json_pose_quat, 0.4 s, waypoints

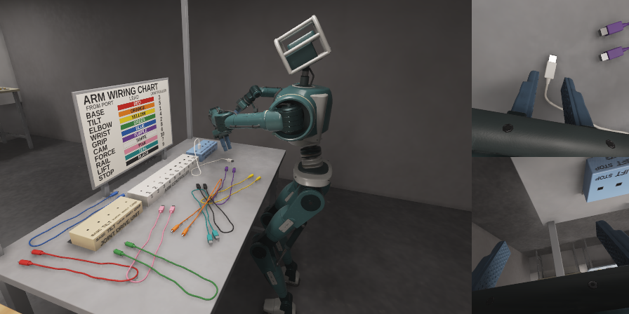R 462 -345 207, 64 0 -77, 0 100 0, 110. L 412 -89 79, -39 11 -91, 28 96 0, 30. Base. Camera -38 1204 598, 27 -88 -39, -95 -31 3
{"right": {"position": [0.462, -0.345, 0.207], "rotation": [0.342, 0.001, 0.940, 0.001], "gripper": 0.110}, "left": {"position": [0.412, -0.089, 0.079], "rotation": [0.206, -0.136, -0.969, -0.028], "gripper": 0.030}, "base": [0.000, 0.000, 0.000]}

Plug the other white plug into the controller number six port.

{"right": {"position": [0.461, -0.345, 0.206]}, "left": {"position": [0.398, -0.082, 0.017], "rotation": [0.207, -0.134, -0.968, -0.034]}}
